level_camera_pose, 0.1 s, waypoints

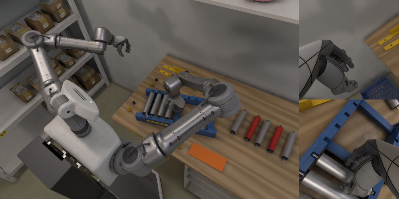R 3 1038 689, -50 85 17, 81 53 -26, 41, tips 14 22 134, 25 79 136, 7 79 136, -11 44 71. L -269 881 1026, 0 100 0, -60 0 -80, 30, tips 15 -27 134, 26 -74 135, 7 -74 135, -11 -43 71. Base. Camera 1103, -10 80 59, 99 12 0
R501759422450585517581553474041t500500500i500500500m500500500r500500500 L433720507500600500440500420030t500500500i500500500m500500500r500500500 B500500500

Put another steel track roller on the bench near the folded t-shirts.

R500760422450585517581553474041 L433720506500600501440500420031t500500499r500499499
